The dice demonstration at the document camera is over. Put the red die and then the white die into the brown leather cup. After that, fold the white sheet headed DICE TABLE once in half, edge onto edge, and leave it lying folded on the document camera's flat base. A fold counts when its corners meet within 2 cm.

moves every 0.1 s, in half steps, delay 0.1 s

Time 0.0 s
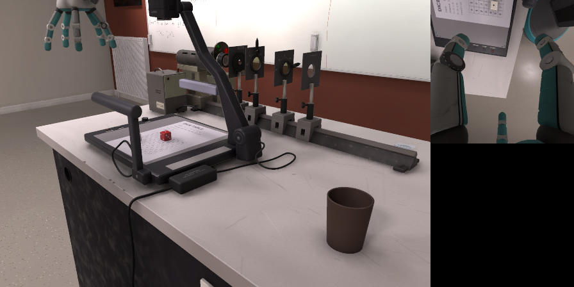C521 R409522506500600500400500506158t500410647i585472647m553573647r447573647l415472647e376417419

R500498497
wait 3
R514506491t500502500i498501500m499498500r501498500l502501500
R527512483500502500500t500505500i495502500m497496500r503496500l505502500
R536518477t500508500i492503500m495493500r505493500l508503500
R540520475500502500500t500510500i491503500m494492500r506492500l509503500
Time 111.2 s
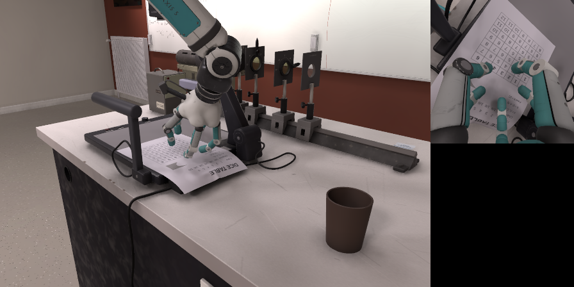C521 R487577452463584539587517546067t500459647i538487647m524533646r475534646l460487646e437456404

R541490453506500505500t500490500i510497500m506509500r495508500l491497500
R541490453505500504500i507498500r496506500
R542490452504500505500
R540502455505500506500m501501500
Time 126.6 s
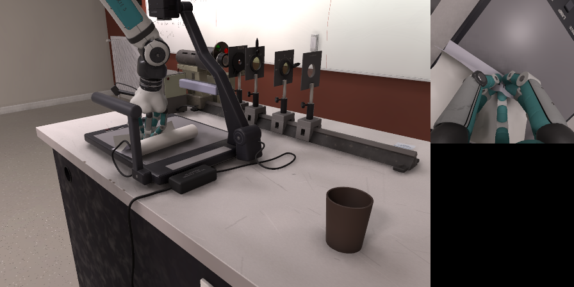C521 R453585488480596519586507551012t500486647i513496646m508511646r492511646l488495646e416448430

R497500493518502498500t500497499i503499500m502502500r497504500l495500501
R498498499511502498500m501502501
R498498503t500495500i504498500m502504500r496505500l491498501
R496498505502500501500t500497501m501503501r498502501l491498502
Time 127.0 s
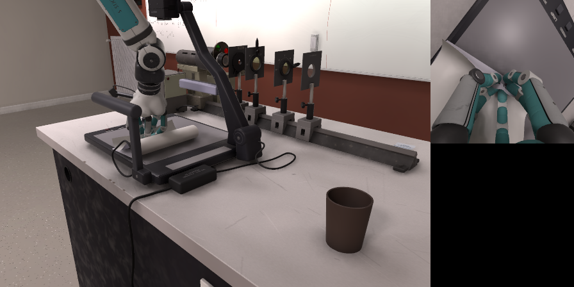C521 R453585488482594530587501550018t500483646i515495646m510513647r490514646l486496646e417446427

R496498505t500495501i505498501m503505500r497504501l488497502
R495498504t500498500m502503500r499502500
R495498504t500495500i505499500m504504500r497504500l487497502
R496498505t500499500i502500500m501501500r499501500l490497502
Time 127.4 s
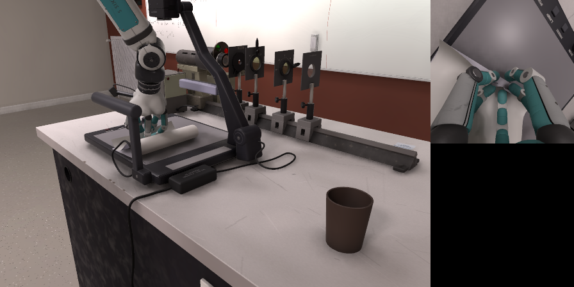C521 R452584490481593530587501550027t500479646i520493647m512517647r488517646l479494645e416446427

R496498505t500496500i504499500m503504500r497503500l488496502
R496498502t500498500m501502500r499502500
R496498502t500495500i505498500m503505500r497505500l488496502
R496498505t500498500i502499500m501502500r499502500l491497503
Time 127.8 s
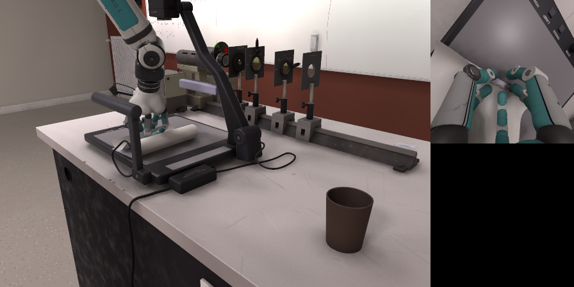C521 R452584491481593530587501550034t500475646i524492647m515520647r485520646l473492645e416446428

R496498505t500495500i505498500m503504500r497504500l489496503
R495498504t500498500i503499500m502502500r498502500l491497503
R495500504t500495500i505498500m503504500r497504500l489497502
R496500505t500498500i502499500m502502500r499502500l492497502
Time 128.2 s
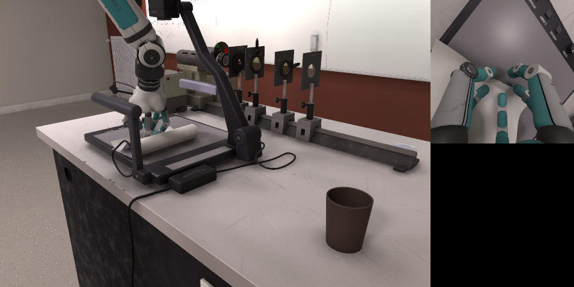C521 R452583492481594530587501550043t500471646i528491647m517524647r483524646l468490646e416446428

R496500505t500495500i505499500m503504500r497504500l490497502
R495500504t500493500i507498500m504506500r496506500l487496501
hold
R496502499m503504500r497504500l489497501
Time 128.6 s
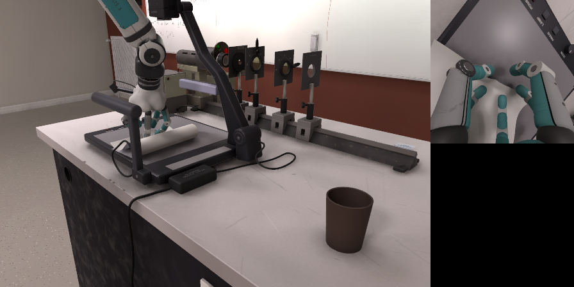C521 R451583494481594530587501550056t500464646i534489647m521529647r479529646l463488646e415447429

hold
Rl491497502
R498502496501502498500
R498502496502510494500l492497503
R498502496503522490500l493498503
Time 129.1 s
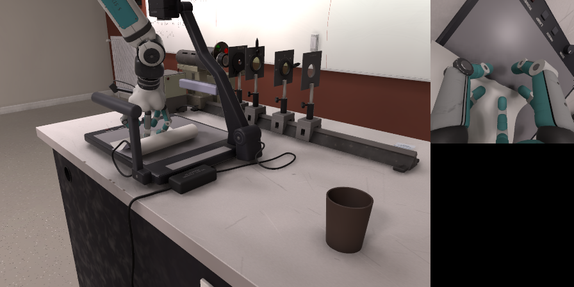C521 R451582494482594530587501550062t500462646i537488647m523532647r477532646l461487646e415446429

R500502497501530488500
R501504498498532489500l493498503
R504504498499534492500
R507504497501538496500l493498503
